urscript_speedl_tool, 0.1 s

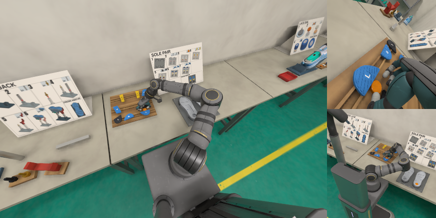R -135 626 445, 0 100 0, -94 0 -34, 23, tips 13 15 90, 14 65 91, 6 37 62. Base. Head -23 54. Camera 642, 0 81 58, 100 0 0

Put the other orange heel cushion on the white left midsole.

speedl(in_tool([0.000, 0.003, 0.023, 0.00, 0.00, 0.00]), a=5)
rq_move(180)
set_thumb([0.000, 0.000, 0.000])
set_index([0.000, 0.000, 0.000])
set_middle([0.000, 0.000, 0.000])
set_base([0.000, 0.000, 0.00])
set_head([0.00, 0.00])
